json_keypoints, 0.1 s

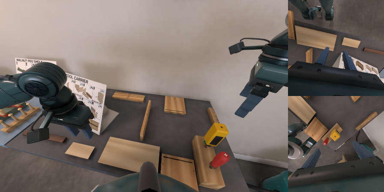R 352 -287 354, 0 0 -100, 77 -64 0, 105. L 299 220 240, 0 0 -100, 17 99 0, 45. Base. Head 2 39. Camera 115 3 558, 78 3 -63, 4 -100 0
{"right": {"points": [352.1, -286.4, 474.2, 303.8, -246.5, 354.4, 399.5, -326.5, 354.1]}, "left": {"points": [298.1, 219.2, 360.1, 304.1, 251.6, 240.3, 293.2, 187.8, 240.0]}, "base": [0.0, 0.0, 0.000], "head": [0.035, 0.677]}

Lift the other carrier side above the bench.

{"right": {"points": [352.4, -286.2, 474.2, 304.1, -246.3, 354.3, 399.8, -326.2, 354.0]}, "left": {"points": [298.7, 219.3, 359.8, 304.6, 251.7, 239.9, 293.7, 187.9, 239.6]}, "base": [4.0, 5.8, 0.026]}
